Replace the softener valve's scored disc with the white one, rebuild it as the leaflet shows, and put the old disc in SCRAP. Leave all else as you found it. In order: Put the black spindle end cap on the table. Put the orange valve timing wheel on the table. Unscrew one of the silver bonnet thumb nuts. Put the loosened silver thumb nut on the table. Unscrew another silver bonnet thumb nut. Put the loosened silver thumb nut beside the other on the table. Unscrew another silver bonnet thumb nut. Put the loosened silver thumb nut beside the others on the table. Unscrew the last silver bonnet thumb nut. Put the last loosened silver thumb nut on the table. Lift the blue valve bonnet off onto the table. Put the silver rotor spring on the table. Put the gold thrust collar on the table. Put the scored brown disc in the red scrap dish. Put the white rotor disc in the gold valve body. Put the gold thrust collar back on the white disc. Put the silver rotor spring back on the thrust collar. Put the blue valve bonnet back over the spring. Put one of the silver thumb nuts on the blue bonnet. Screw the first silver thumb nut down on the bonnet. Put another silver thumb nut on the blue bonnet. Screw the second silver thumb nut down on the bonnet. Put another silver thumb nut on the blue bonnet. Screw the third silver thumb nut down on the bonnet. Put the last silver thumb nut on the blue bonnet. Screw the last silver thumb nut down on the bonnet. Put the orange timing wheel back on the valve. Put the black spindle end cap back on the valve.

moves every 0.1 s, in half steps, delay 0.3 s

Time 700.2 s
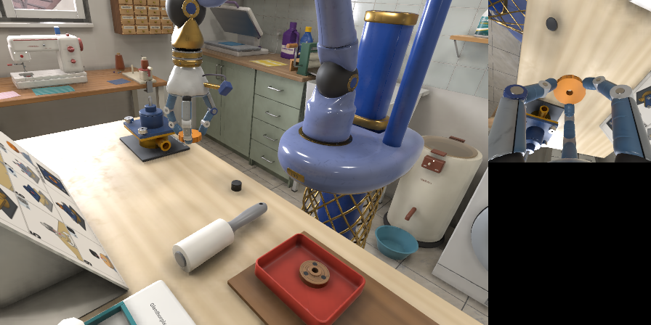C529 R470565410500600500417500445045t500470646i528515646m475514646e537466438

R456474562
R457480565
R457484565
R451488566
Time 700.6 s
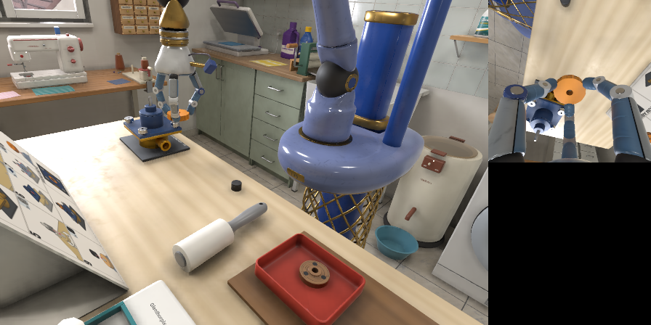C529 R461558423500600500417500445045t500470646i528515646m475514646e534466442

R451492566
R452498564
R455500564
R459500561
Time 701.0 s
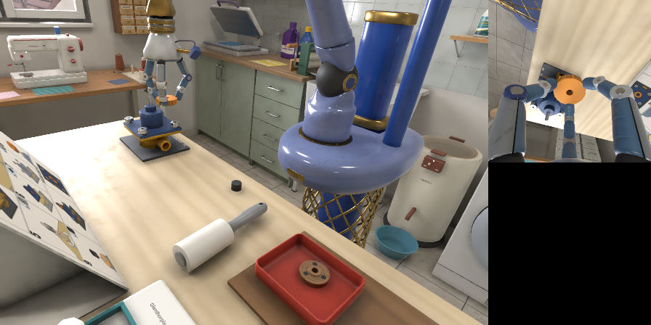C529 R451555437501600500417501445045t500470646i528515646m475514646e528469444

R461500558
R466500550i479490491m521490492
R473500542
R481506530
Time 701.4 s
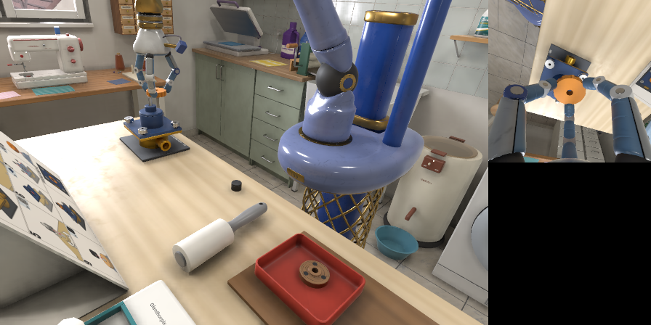C529 R442555451501600500417501445044t500470646i528515646m475514646e520473448

R488514519
R495514508
R499510502
R500504500
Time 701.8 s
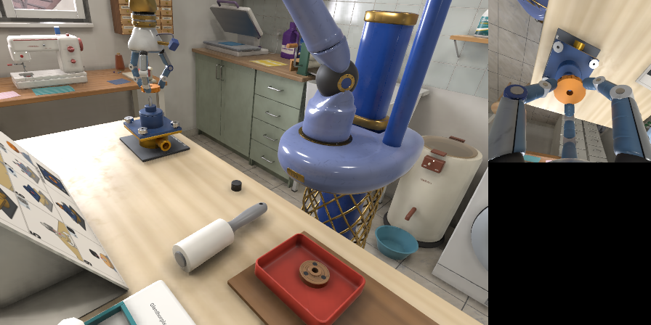C529 R437556459501600500417501445044t500470646i527516646m475514647e515476450

hold
hold
hold
hold
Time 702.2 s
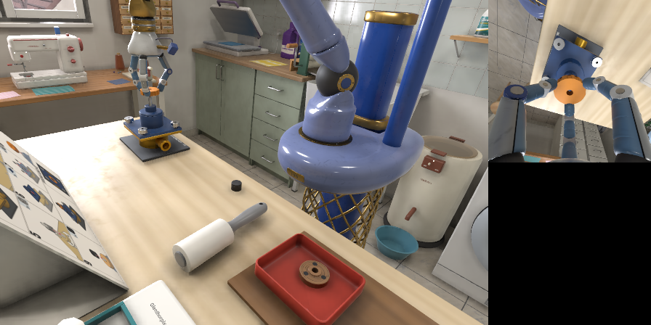C529 R436558459500600500417500445044t500470646i527516646m475514647e515476450

R500500500
hold
R500502500m522490491
R500504500
R500504500e497504493
R500504500e497504493
Re498502496
R500502500
R500504500
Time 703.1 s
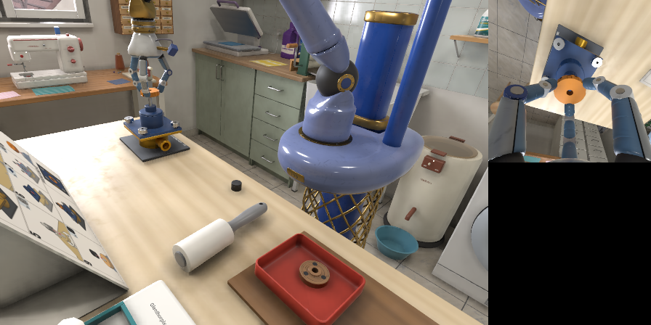C529 R436559459500600500417501445044t500470646i527516646m475514647e515477449

R500504500
R500504500
hold
R500502500
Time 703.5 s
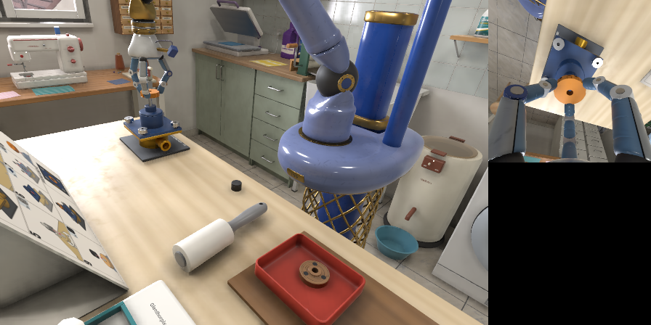C529 R436560459500600500417500445044t500470646i527516646m475514647e514477449

R500504500
R500504500
R500504500
R500504500
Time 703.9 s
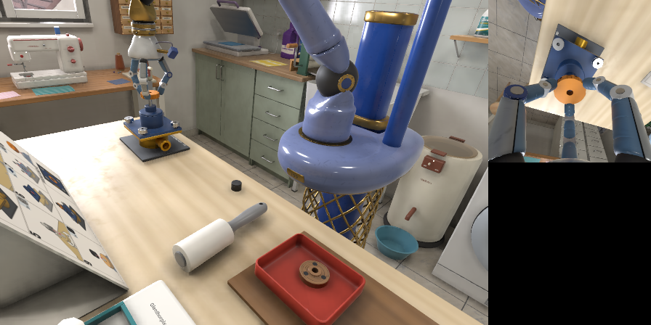C529 R436560459500600500417500445044t500470646i527516646m475514647e514477449

R500504500
R502506501
R502508501
R500508500
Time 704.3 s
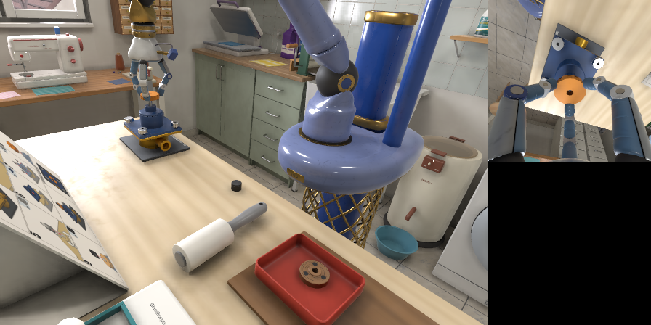C529 R436561459500600500417500445044t500470646i527516646m475514647e514477449

R500508500
R500508500
R500508500i478490491m522491490
R500508500
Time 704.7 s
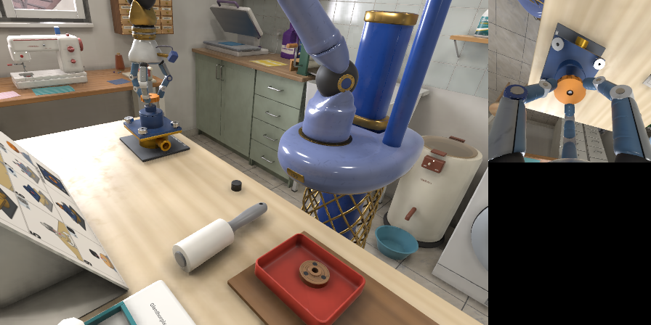C529 R436563459500600500417500445044t500470646i527516646m475514647e513477449

R500508500
R500506500
R500504500
R500502500
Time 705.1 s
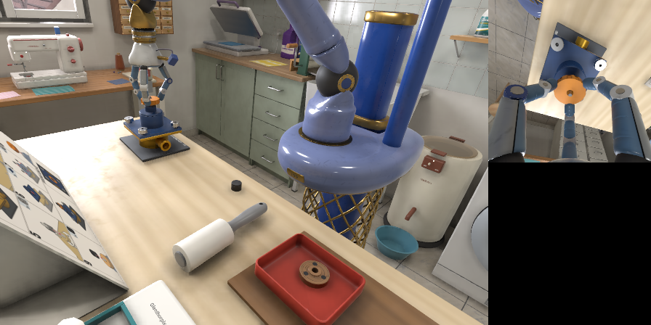C529 R436565459500600500417500445044t500470646i527516646m475515647e513478449

R500502500
R500504500
hold
R500502500
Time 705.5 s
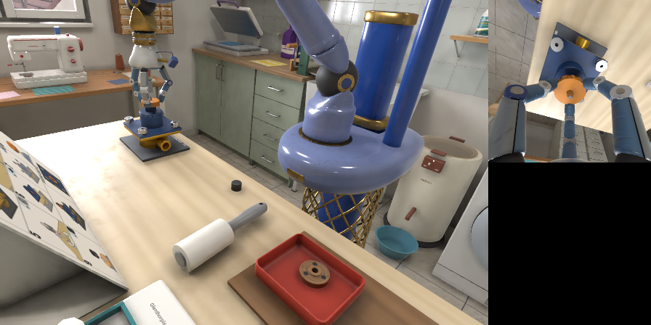C529 R436566460500600500417500445044t500470646i527516646m475515647e513478449

R500502500
hold
R502504501
hold
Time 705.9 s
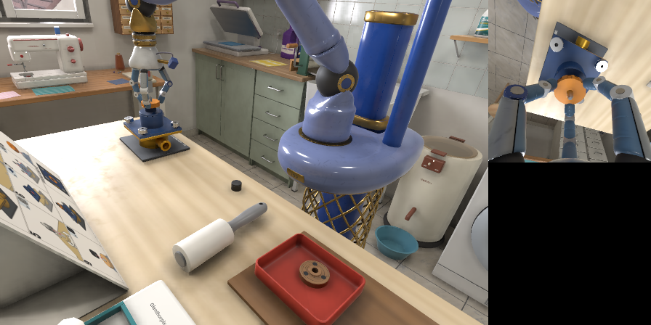C529 R436567460500600500417500445044t500470646i527516646m475515647e513478449

R500500500
hold
R500500500
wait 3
Rt500510497i484493494m516493494
Rt500503499i495498499m505498499
Rt500499500i501500500m499500500
Rt500499500i501500500m499501500
Rt500498500i501501500m499501500
Rt500498500i501501500m499501500
Rt500493500i505503500m493504500
hold
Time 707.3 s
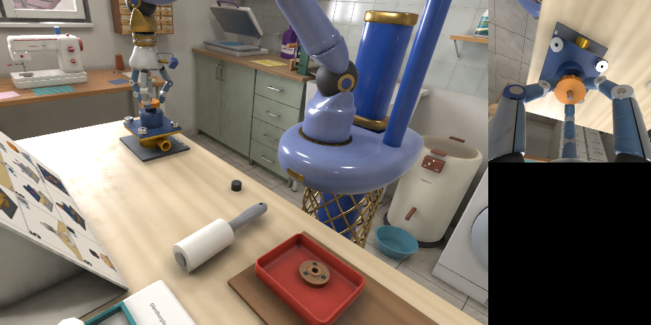C529 R436567460500600500417500445050t500468646i530517647m473516647e513478449

Ri503502500
Ri501500500
Rt500500501
Rt500500501
hold
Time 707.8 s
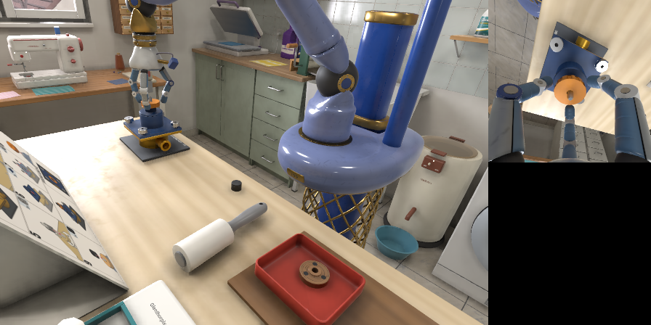C529 R436567460500600500417500445062t500461646i534520647m466520647e513478449

hold
R500494500
R500488500
R500478500
R501466498
R504454498
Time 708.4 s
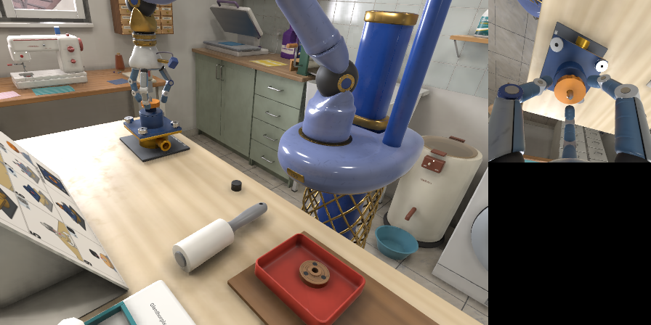C529 R436566460500600500417500445062t500461647i534519647m466520647e513478449

R509448494
R529464476
R551486457
R563502445
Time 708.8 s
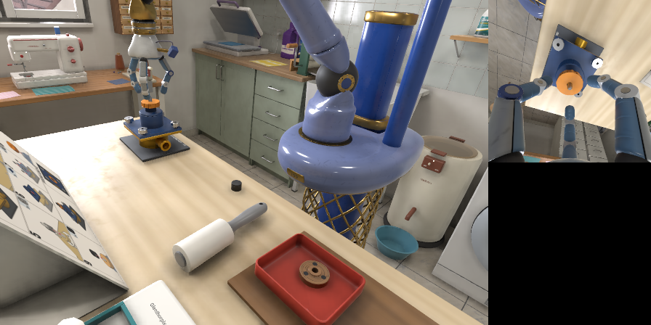C529 R437557459500600500417500445062t500461647i534519647m466520647e516476449

R567510443
R570514442
R571514441
R569514440
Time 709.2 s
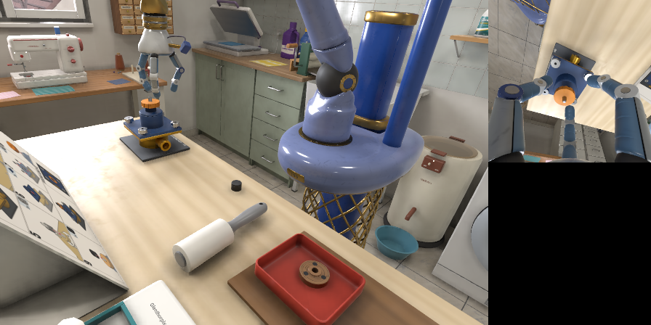C529 R449556448500600500417500445062t500461647i534519647m466520647e527469446

R568516441
R567518443
R567520443
R566524445
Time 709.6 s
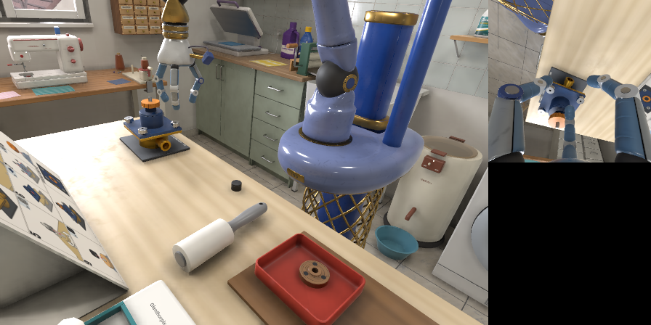C529 R464559435500600501417500445062t500461647i534519647m466520647e538464445

R566528445
R565534446
R562538447
R561542449
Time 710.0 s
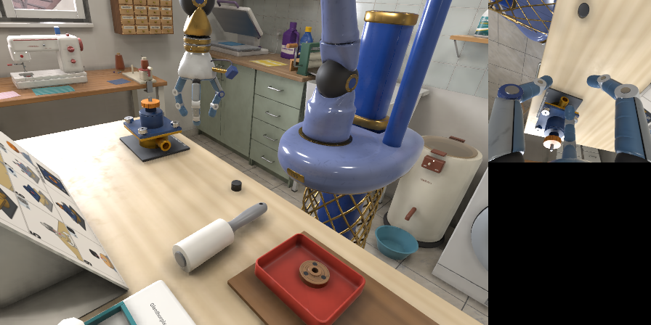C529 R478565423500600501417500445062t500461647i534519647m466520647e546462445

R561544449498500499500
R559544452
R554544456
R540546466
